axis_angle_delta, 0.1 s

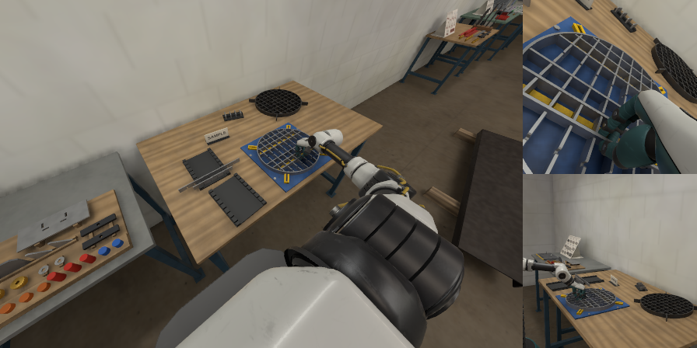R 421 -596 38, 5 3 -100, 100 -5 4, 0, tips 14 40 124, 23 53 126, 6 54 125, -10 43 56, -22 42 51. Base. Head -38 52. Camera 50 -53 699, 48 -38 -79, -62 -79 0

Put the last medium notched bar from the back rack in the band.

position: 0.0 0.0 -0.4; thumb: 0.2 1.4 -0.5; index: -0.2 -0.8 -0.3; middle: 0.0 -0.5 -0.2; ring: 0.0 -0.1 0.0; little: 0.0 0.0 0.0
base: 0.0 0.0 0.0
